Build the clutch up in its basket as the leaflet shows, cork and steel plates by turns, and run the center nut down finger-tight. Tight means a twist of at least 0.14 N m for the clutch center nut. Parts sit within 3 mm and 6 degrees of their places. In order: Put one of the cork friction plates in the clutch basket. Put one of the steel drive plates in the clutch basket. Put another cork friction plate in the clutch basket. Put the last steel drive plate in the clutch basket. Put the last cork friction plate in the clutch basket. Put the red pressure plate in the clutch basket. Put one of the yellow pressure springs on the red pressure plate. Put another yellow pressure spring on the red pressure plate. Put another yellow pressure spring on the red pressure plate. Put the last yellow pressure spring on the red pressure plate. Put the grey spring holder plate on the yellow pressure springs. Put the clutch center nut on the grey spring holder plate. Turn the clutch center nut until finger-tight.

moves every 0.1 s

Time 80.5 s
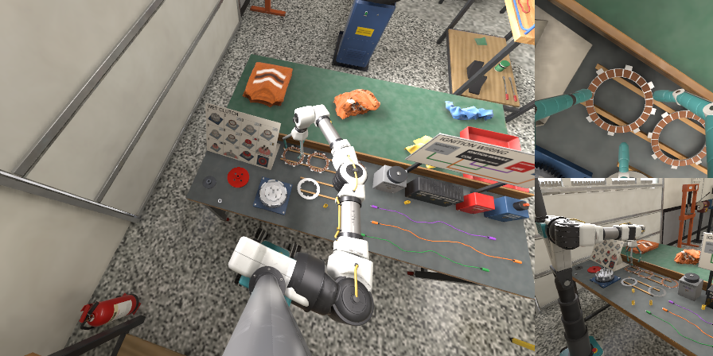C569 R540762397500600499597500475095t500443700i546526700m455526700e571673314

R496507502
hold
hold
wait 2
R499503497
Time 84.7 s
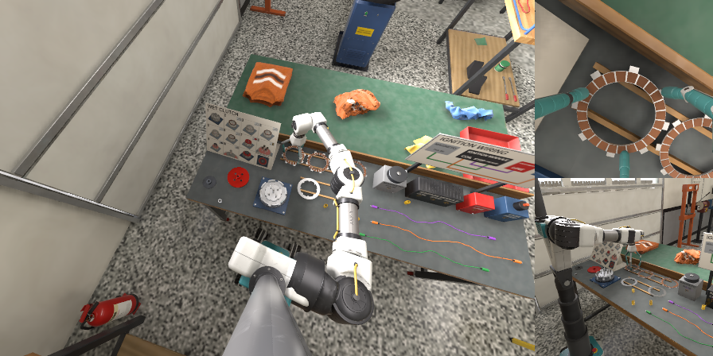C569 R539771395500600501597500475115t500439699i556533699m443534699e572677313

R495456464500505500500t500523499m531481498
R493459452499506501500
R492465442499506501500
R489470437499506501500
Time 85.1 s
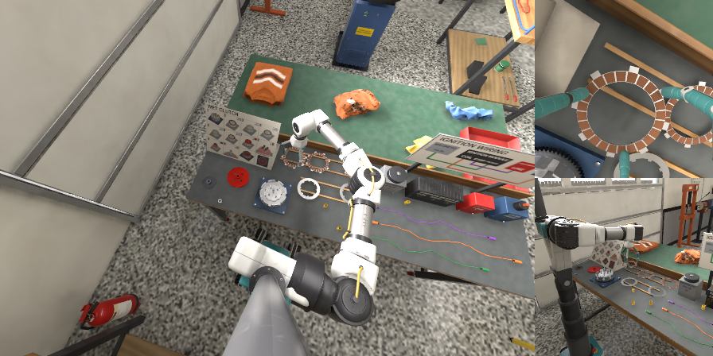C569 R537757383500600501595501469115t500439699i556533699m443534699e588670309

R486474434499506500500
R481476435499506500500i470482498m530481499
R475477437499507500500
R469478439498507500500t500522499
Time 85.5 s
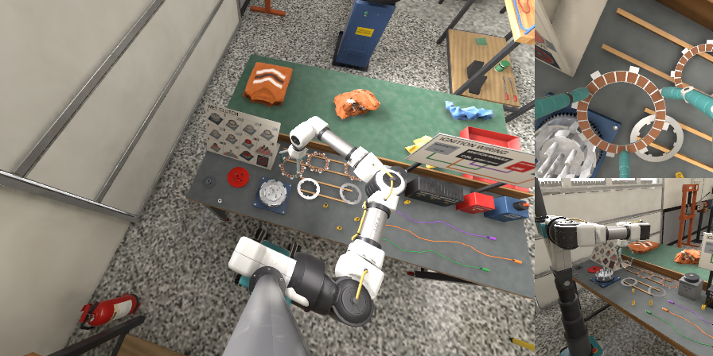C569 R532750364500600502593501463115t500439699i555533699m443534699e599666304

R463478442498507500500
R458479446498506500500
R454484448499506500500
R452492451499506500500
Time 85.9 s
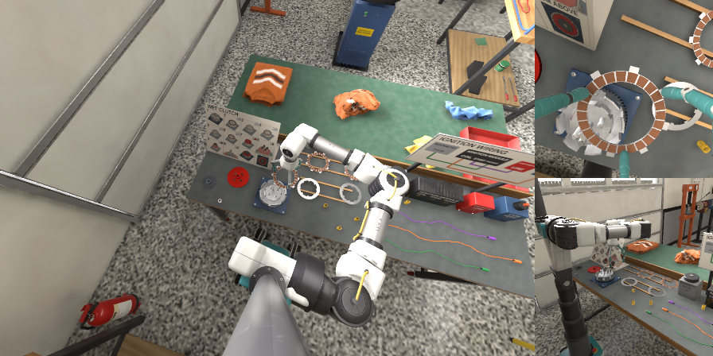C569 R521744347500600501590501456115t500439699i555533699m443534699e599664304

R456508457499506500500
R463524464499506500500
R474534475499506500500
R484536484499506500500
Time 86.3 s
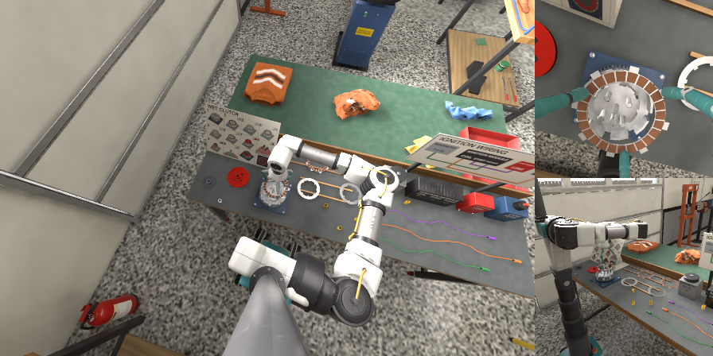C569 R510748336500600500587500451115t500439699i555533699m443534699e593668307

R491531492
R495523496
R498514498
hold
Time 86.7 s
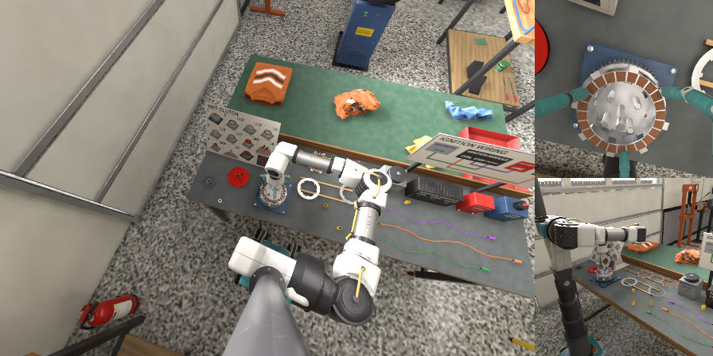C569 R508757334500600499585500448115t500439699i555533699m443534699e592673307

hold
hold
hold
R498501500501500500500
R497502500501500499500
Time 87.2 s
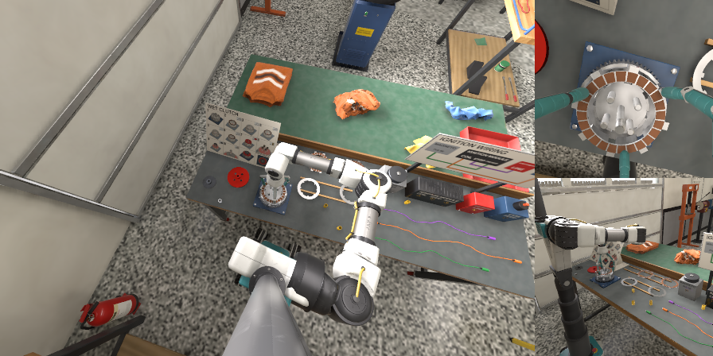C569 R508758334500600500585500448115t500439699i555533699m443534699e592673307

R497505500
R498507500
R498509500
R499511500
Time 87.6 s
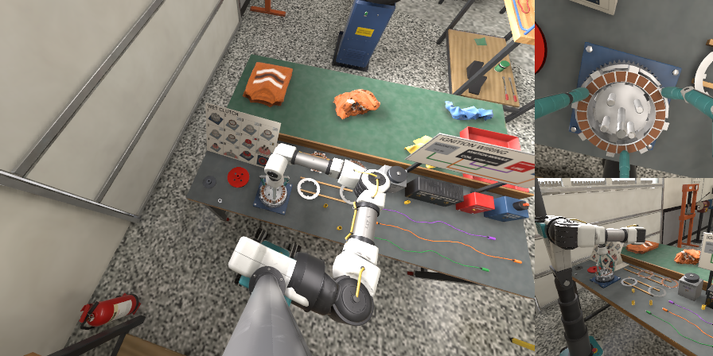C569 R507760334500600500585500448115t500439699i555533699m443534699e591674307

R499510499
R499508499
hold
hold
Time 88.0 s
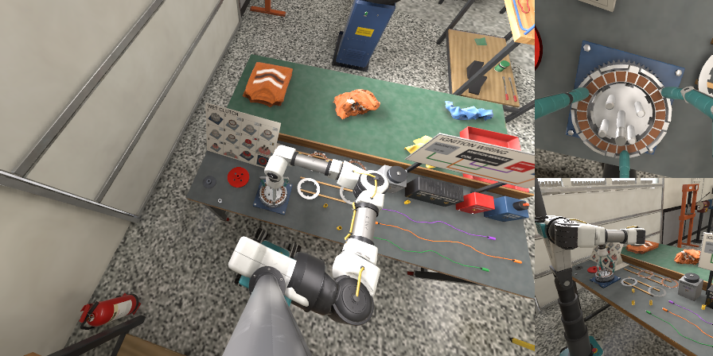C569 R507763334500600500585500448115t500439699i555533699m443534699e591675307

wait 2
Rt500520500i473483499m527483499
Rt500509500i485490500m516490500
Rt500498501i498498501m503497501
Rt500494500i503500500m498500500
Rt500494500i503501500
